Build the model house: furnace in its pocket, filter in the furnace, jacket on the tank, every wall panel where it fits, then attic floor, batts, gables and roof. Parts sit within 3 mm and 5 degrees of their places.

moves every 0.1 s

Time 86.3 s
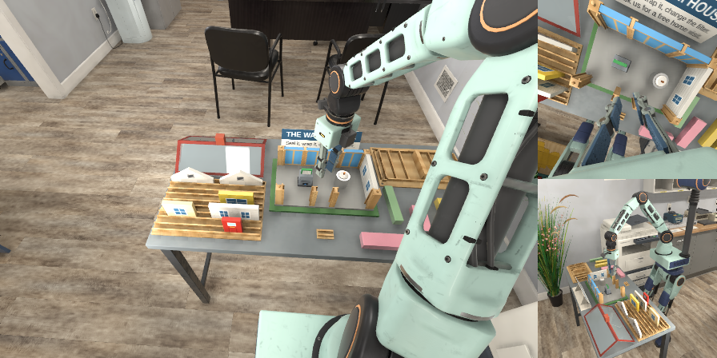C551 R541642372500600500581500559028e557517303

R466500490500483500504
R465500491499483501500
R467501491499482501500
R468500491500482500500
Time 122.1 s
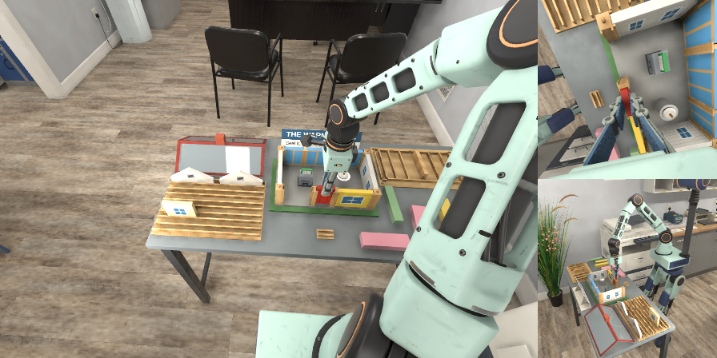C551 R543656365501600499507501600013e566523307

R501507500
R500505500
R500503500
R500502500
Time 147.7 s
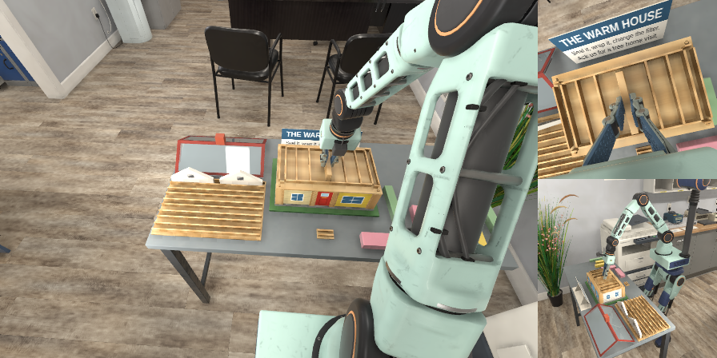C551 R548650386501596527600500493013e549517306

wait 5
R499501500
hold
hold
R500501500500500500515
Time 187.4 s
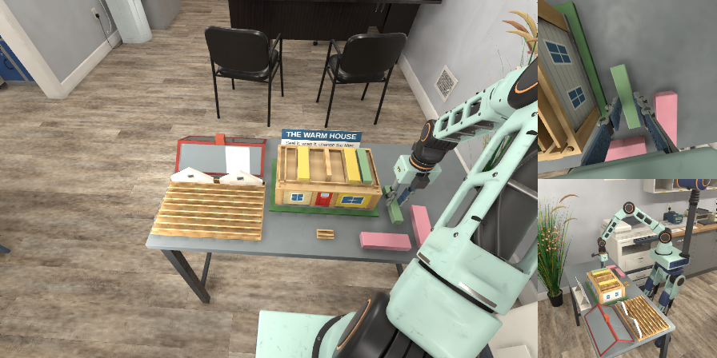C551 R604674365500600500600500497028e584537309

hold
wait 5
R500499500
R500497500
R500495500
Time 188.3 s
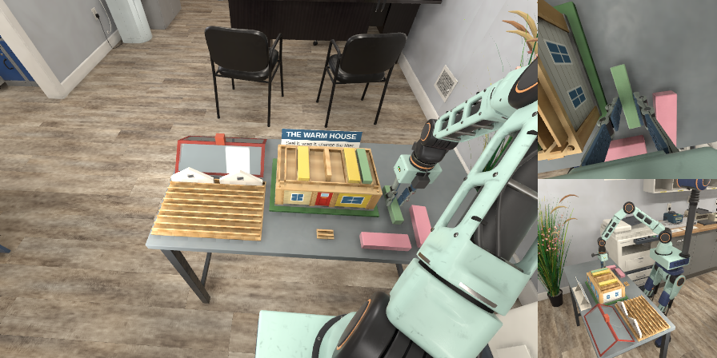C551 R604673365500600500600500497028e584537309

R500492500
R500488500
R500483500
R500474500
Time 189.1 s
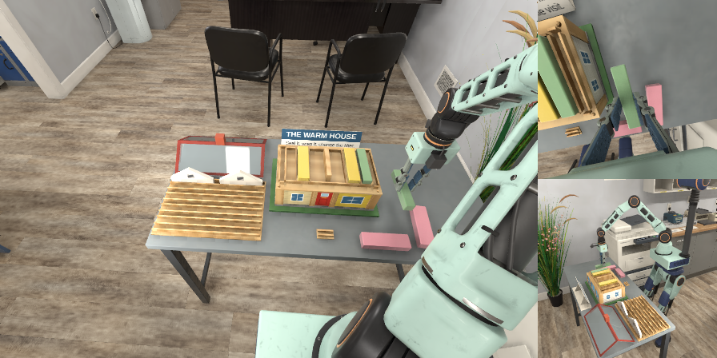C551 R605650365500600500600500497028e578524299

R491453502
R475470507e486486492
R458488510
R451498513
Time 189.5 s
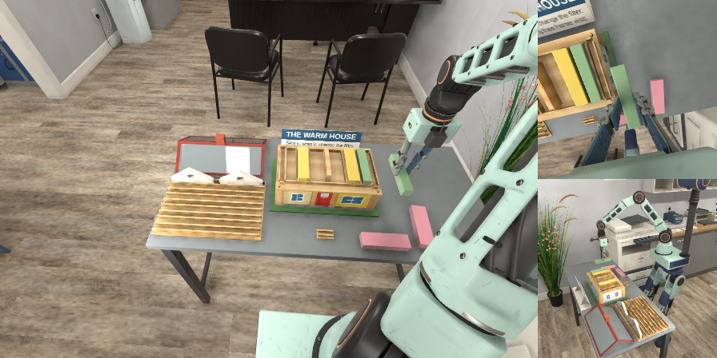C551 R594636367500600499600500496028e571518296

R450500514500501501500
R451501514
R452501513
R452500513
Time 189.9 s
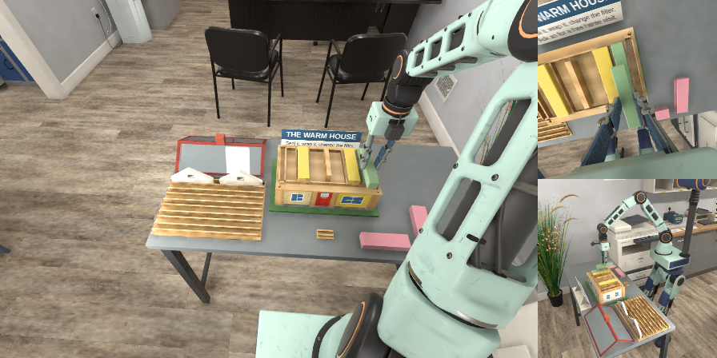C551 R572636373499600499600501495028e563517300

R453499512
R452500512500501500500
R451502512
R451502512
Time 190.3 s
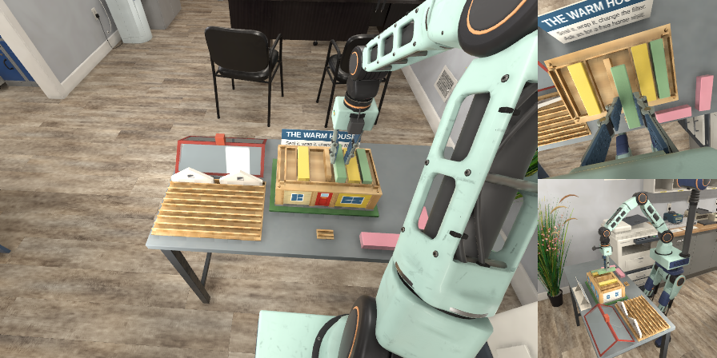C551 R551636379500600499600500494028e554517305

R452500512
R451500513
R452502513501501501500e484509513
R457504512
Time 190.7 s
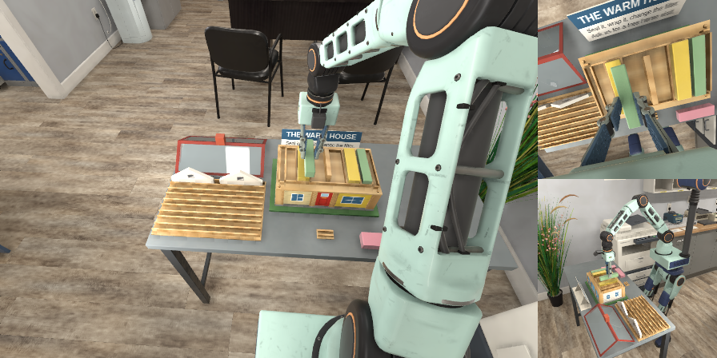C551 R530637384500600499600500493028e546520311

R466506510
R479510506
R491513502
R498510501
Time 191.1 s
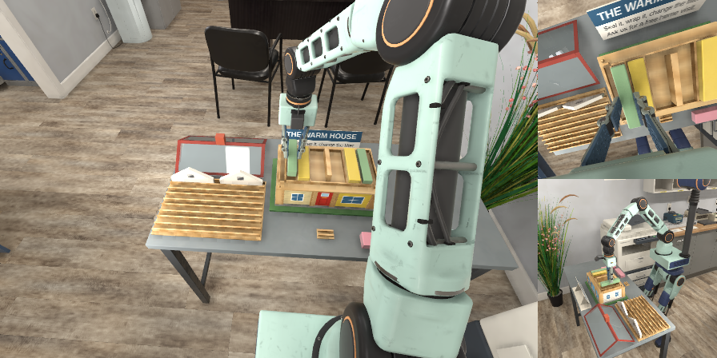C551 R520640387499600499600501493028e542524315

R499505500
R499503500
R500504500
R500505500
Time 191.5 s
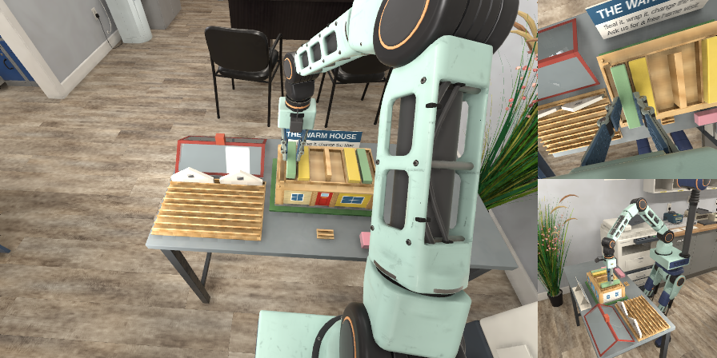C551 R519642387499600500600501493028e541525316

R500504500
hold
hold
hold
R500500501500500499500
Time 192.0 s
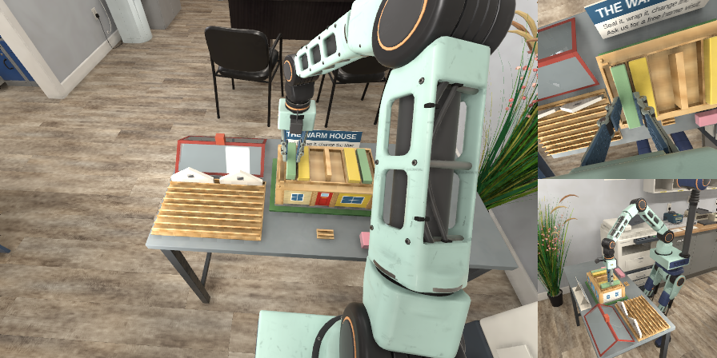C551 R519644387499600500600501493028e541525316

R500500502
R500500502500499499500
hold
R500500500500500500500
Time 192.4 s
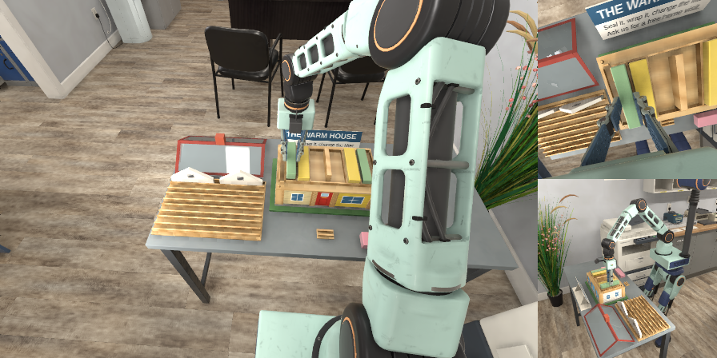C551 R519644388500600500600500494028e541525317

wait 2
R500501500
hold
R500501501
R500501501
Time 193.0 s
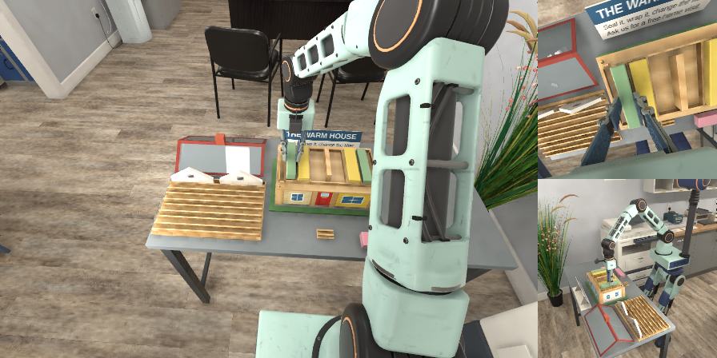C551 R519644388500600500600500494028e541526317

R500502500
R500502500
R500502500
hold
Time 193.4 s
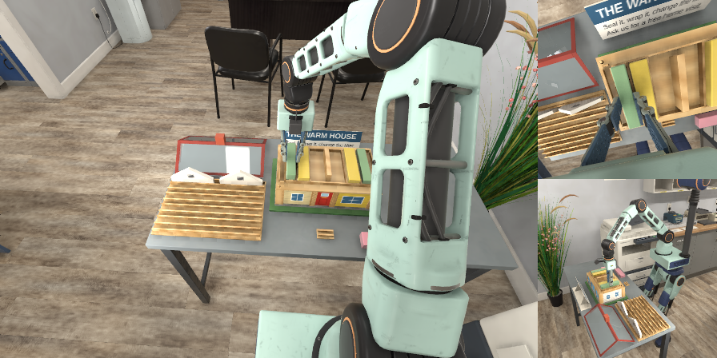C551 R519645388500600500600500494028e541526317

R500501500
hold
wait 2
R500500500500500500515
R500500500500500500506
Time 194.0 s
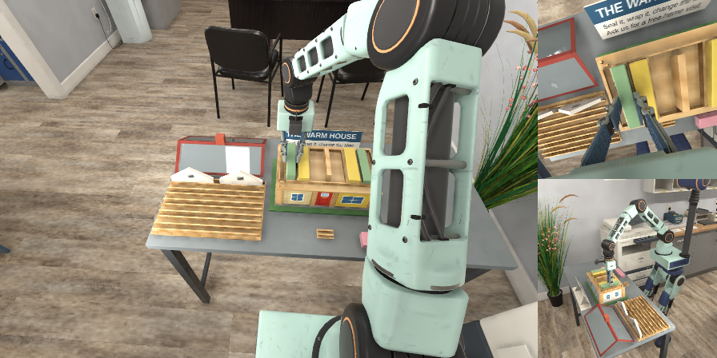C551 R519645388500600500600500494030e541526318

hold
hold
hold
hold
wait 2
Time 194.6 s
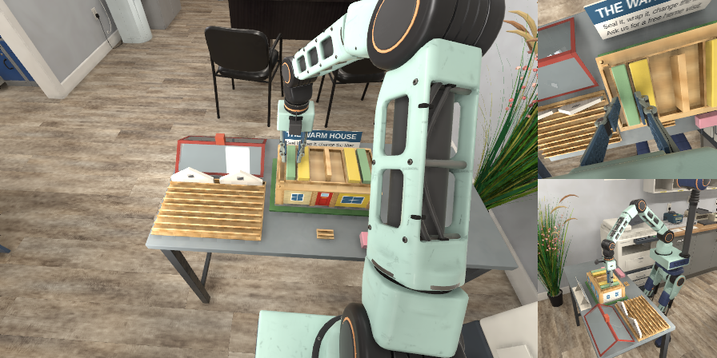C551 R519645388500600500600500494034e541526318

R501493500
R504486498
R514485494
R525489488499501500500
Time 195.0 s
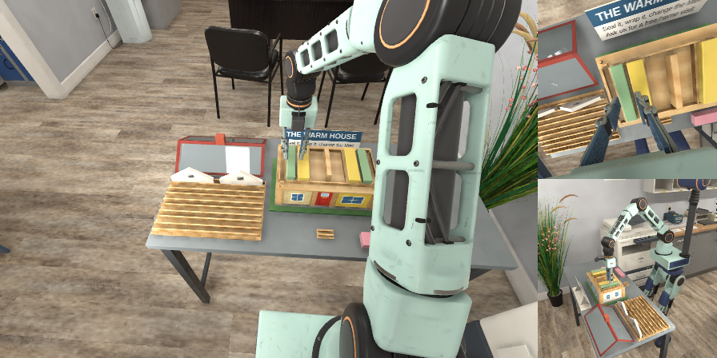C551 R522641387500600500600500494034e542523315

R536494485
R543498483500501500505
R545500481
R544501481500501500507
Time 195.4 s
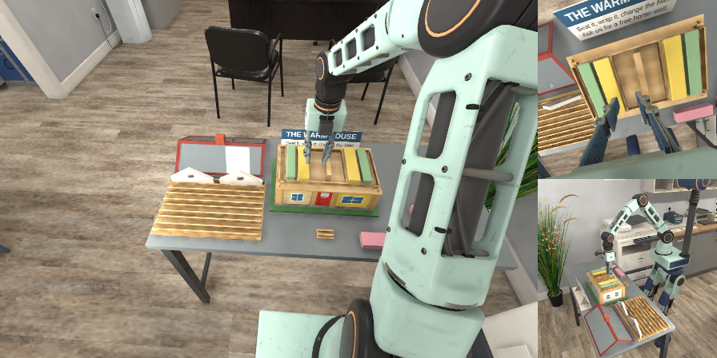C551 R539639380500600500600500492039e549518308

R545501481e521493485
R545501481499501500505
R546500481
R544500482500501500503
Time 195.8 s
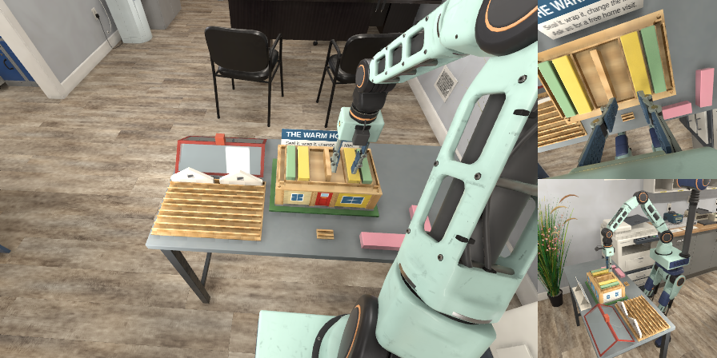C551 R557640372500600500600500491046e558515301

R544500482500502500500
R545499482499502500504
R545499482
R544499481500501499503
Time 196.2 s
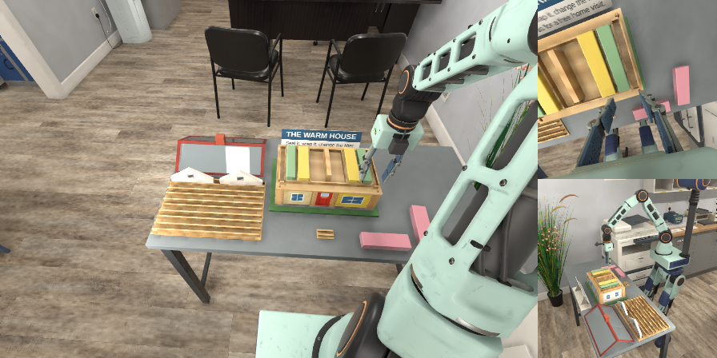C551 R579639363499600499599501489054e565514295

R545500480
R545500480500501500500
R547500480
R546500480500501500500
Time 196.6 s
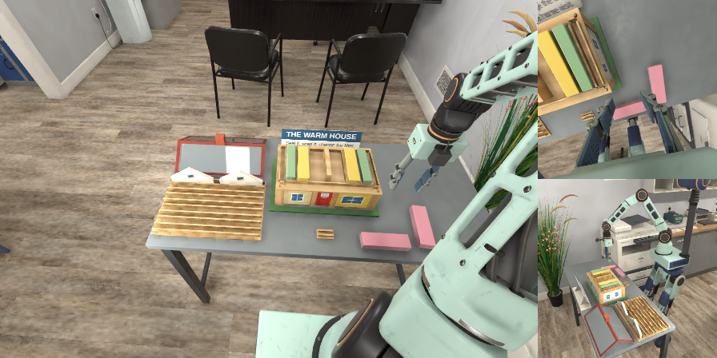C551 R597639355499600500599501487057e571514290

R544504480
R542510481500501499500e521509494
R535523484499502499500
R526535488
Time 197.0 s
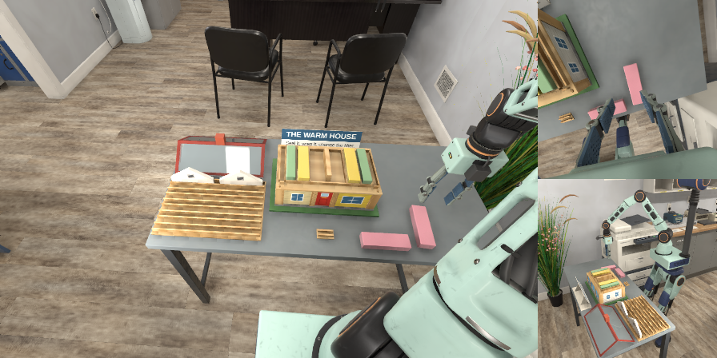C551 R617644346499600499599501485057e581518287

R515543493
R506544497
R501541500501501499500
R500535501
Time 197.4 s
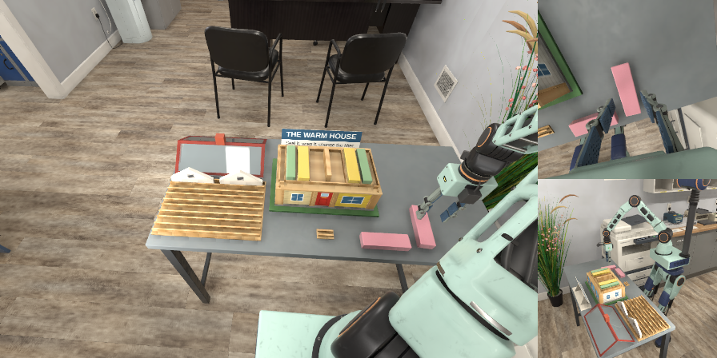C551 R621663344499600499599501484057e588528293

R500525500
R500517500500500500500
R499509500
R499505500
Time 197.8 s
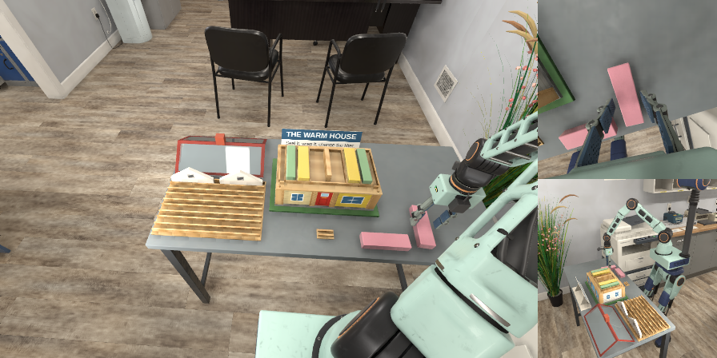C551 R621672344499600499599501484057e591533296

R500503500
R501503500
R501503500
R500503500
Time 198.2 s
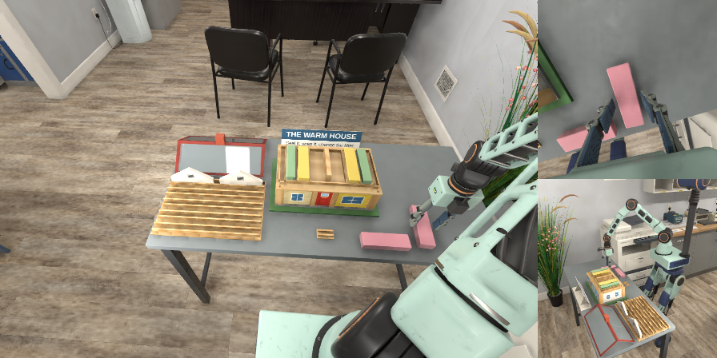C551 R621673344499600500599501484057e592533297

hold
hold
hold
R500501501500500500496
R501501502500500500479
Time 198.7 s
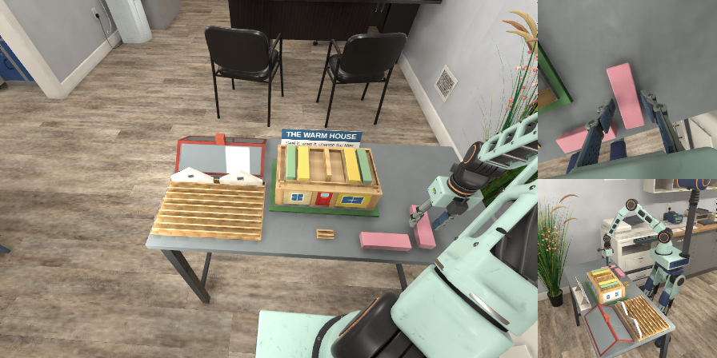C551 R621673344499600500599501484057e592534297

hold
hold
hold
hold
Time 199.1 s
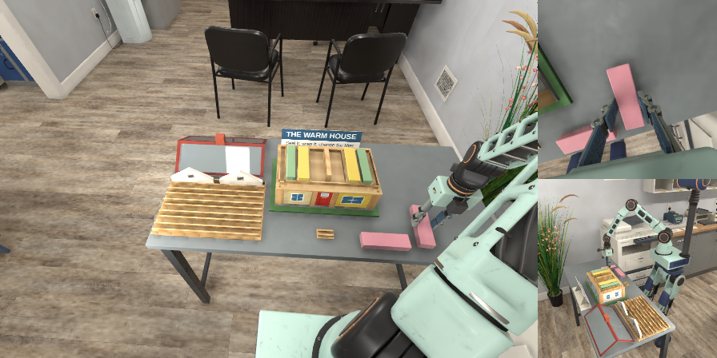C551 R622674344499600500599501484044e592534297

R500501500500500500504
hold
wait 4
R500500500
R500499499
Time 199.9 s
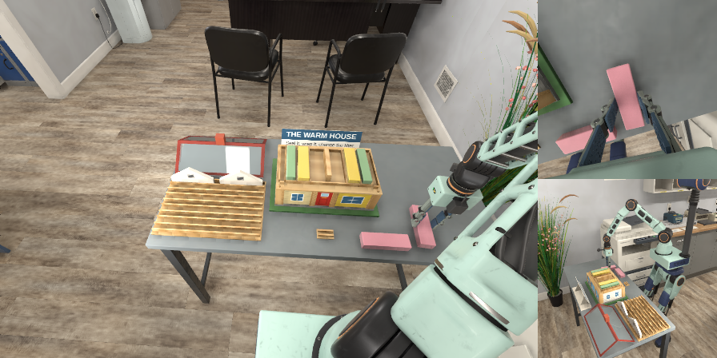C551 R622674344499600500599501484044e592534298

R500497500
R500494501
R499492501
R499489500
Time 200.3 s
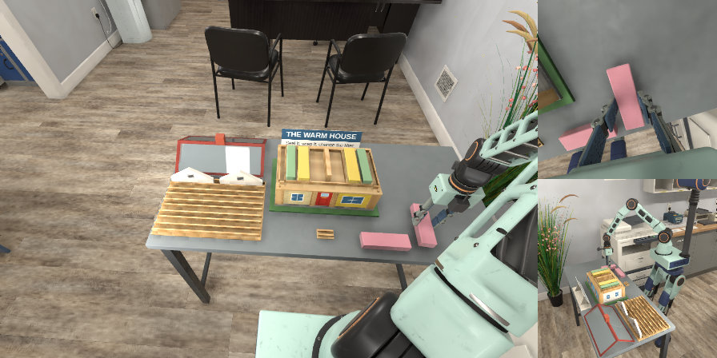C551 R621671344499600500599501484044e591533297

R500483500
R500474500
R499465500
R499457499
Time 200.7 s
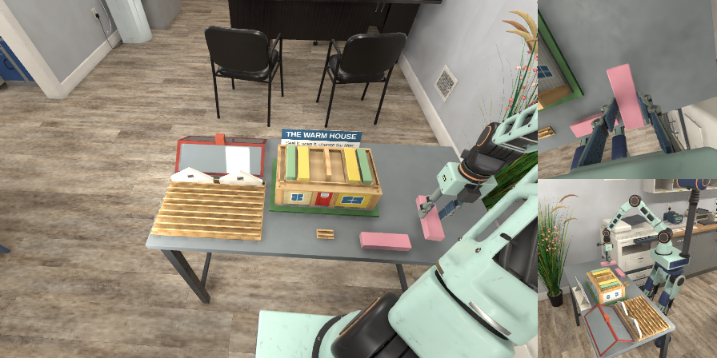C551 R621658344500600500599500484044e587526292

R499453499499499500500
R496452503499498501500
R491454508e485483486
R479467515500499500500
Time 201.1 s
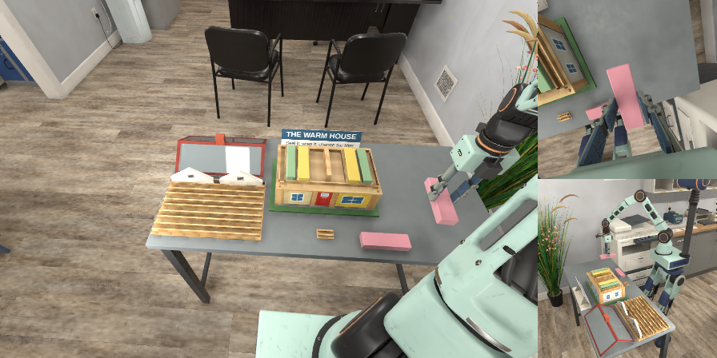C551 R618638347500600500599500486044e580517286

R467482522500498500500
R459494527
R458499528500499500500
R458501527500499500500
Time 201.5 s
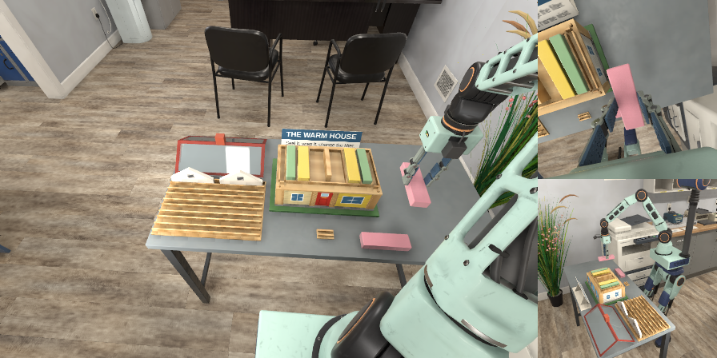C551 R601635358500600499599500488044e572515289

R457500527500498501500
R457500527
R457500527
R457500527501498500500
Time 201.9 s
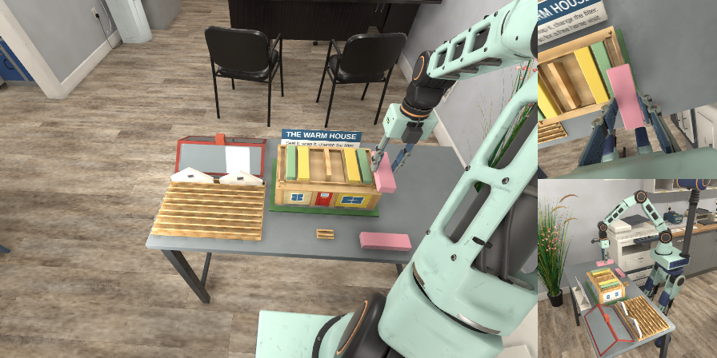C551 R582635370499600499599501490044e566516297

R458500527
R459500527500499500500
R460500526500499500500
R464502523e491509516
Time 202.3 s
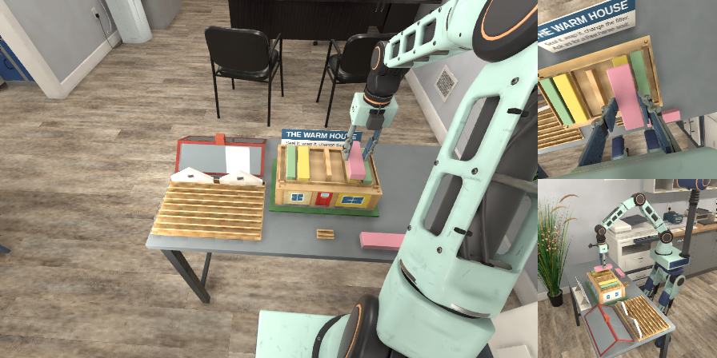C551 R566635380500600499600500492044e560519305

R469504519501499501500
R481509512
R491512505
R498510502
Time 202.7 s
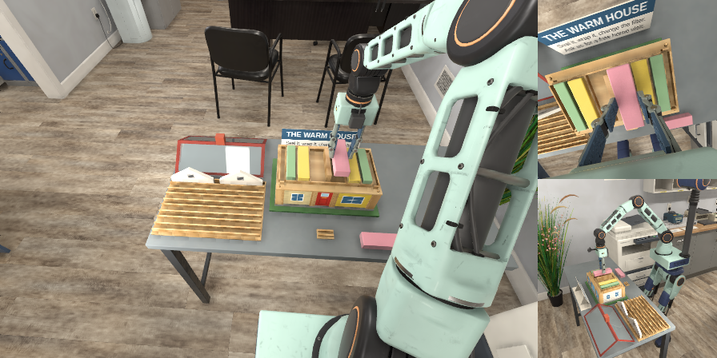C551 R557638386499600499600501493044e558523310

R500506500
R500505500
R500505500
R500506499
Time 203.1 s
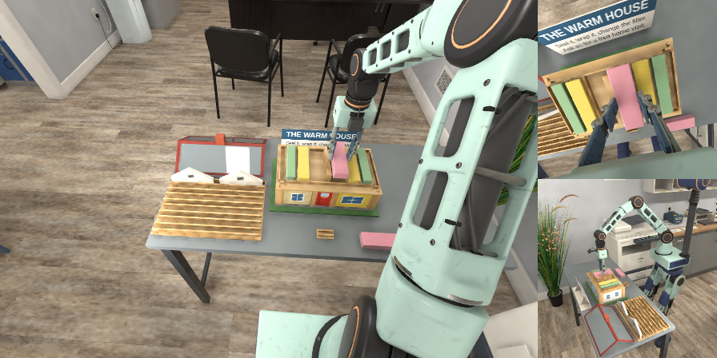C551 R557641386499600500600501493044e558524311

R500506499
R500504499
R500502500500500499500
R500501500
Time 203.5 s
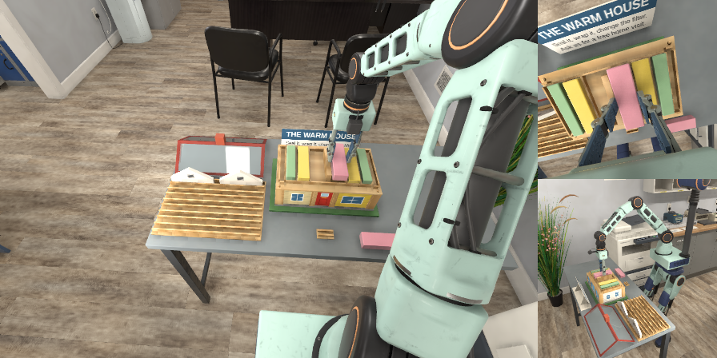C551 R556643386500600500600500493044e558524312

hold
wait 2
R499500500
R498501500
hold
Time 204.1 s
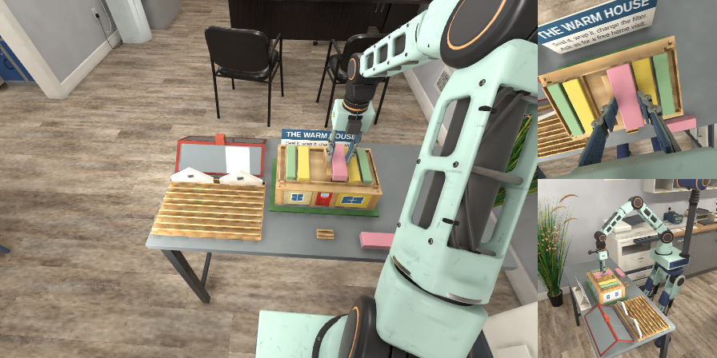C551 R556643386500600500600500493044e558524312

R499501500
R500501500
R500502500
hold
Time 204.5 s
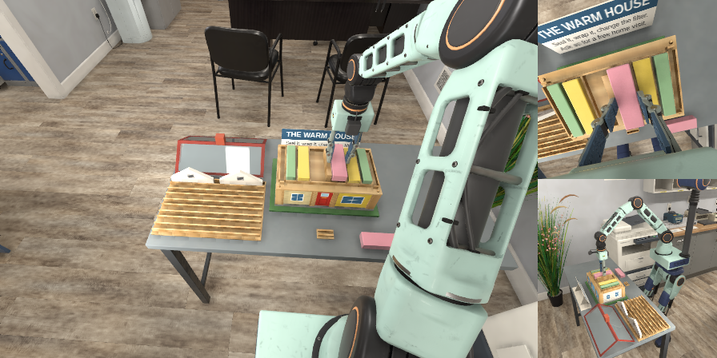C551 R556644386500600500600500493044e558524312

hold
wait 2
R500501500500500500515
R500501500500500500506
hold
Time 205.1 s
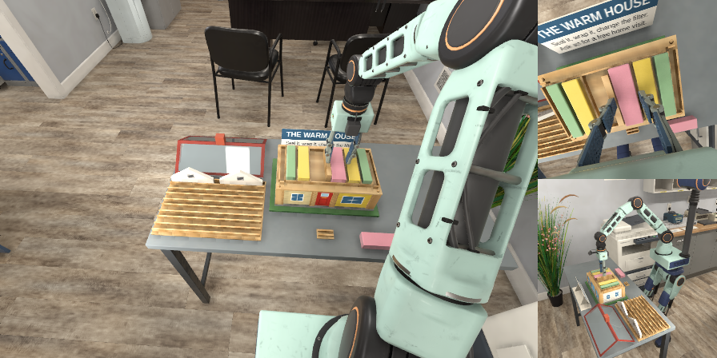C551 R556644386500600500600500493052e558524312

hold
hold
hold
R500493499
R502487496500499500500
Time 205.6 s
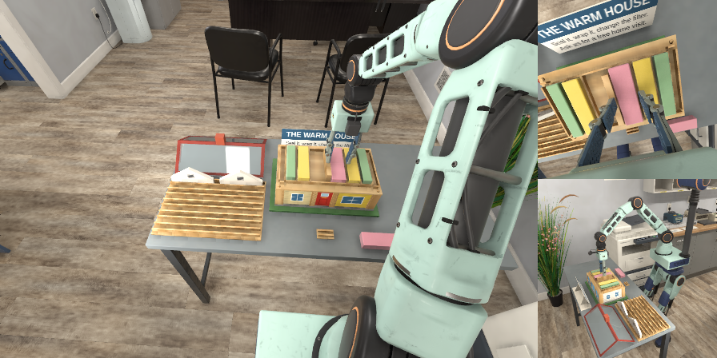C551 R556643385500600499600500493050e558524311

R508487488500494500500
R513491480499488500500
R515495476499484501500
R515498475500483501500
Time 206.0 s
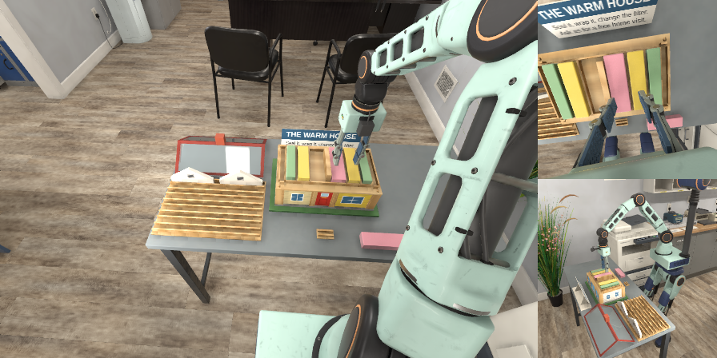C551 R560639378499600499600501509050e560519305

R516500475500482500500
R516500475500482500505
R516500475499482500500
R516501475499483500500
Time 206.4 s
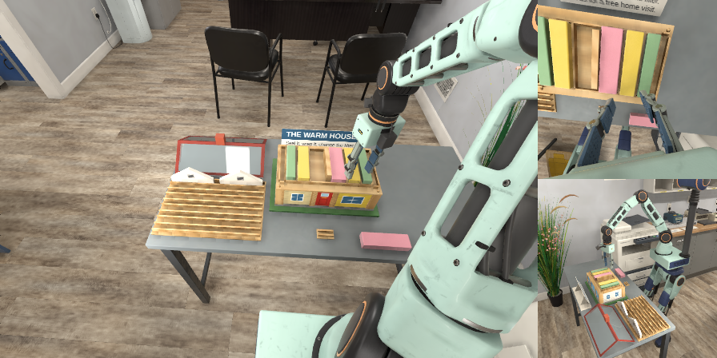C551 R567639368500600499593501536055e564515296

R515501475500483500500
R516500475500482500500
R515499475500482500500
R514499475499483500500
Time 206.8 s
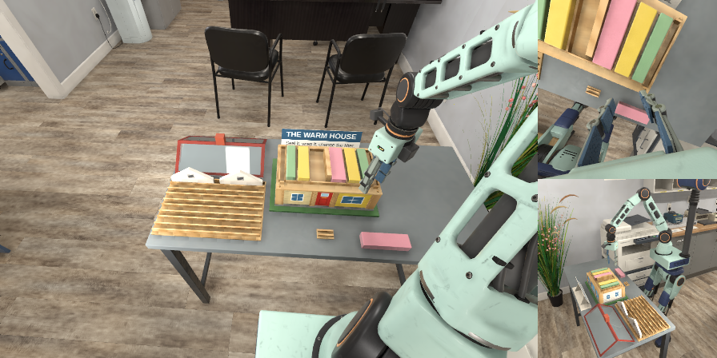C551 R574639357500600500581500559055e567512288

R514500475499483500504
R516500475500482500503e507495481
R516501475500482500500
R515502475500483500500
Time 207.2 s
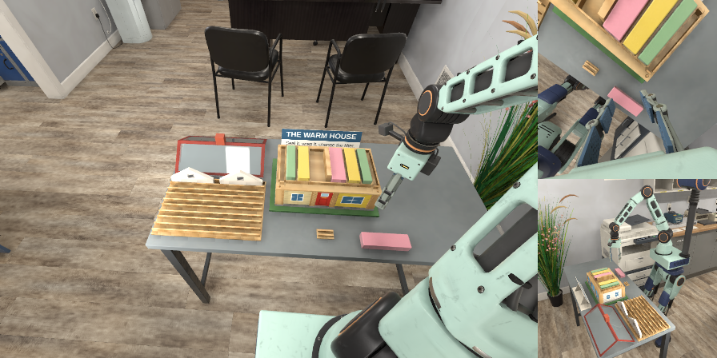C551 R580639345500600500562500579058e569509280

R513506476500483500500
R513510477499482500500
R512516481499482500500
R509521485500483499500
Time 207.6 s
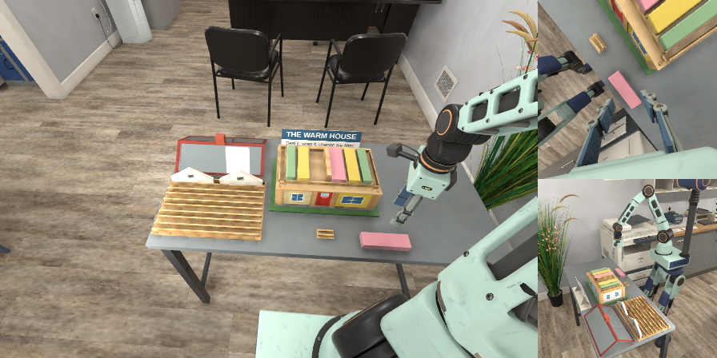C551 R585643336500600500538500592058e573509275

R506526489500483499500
R504528493500483500500
R501531496500484500500
R499532498500487500500
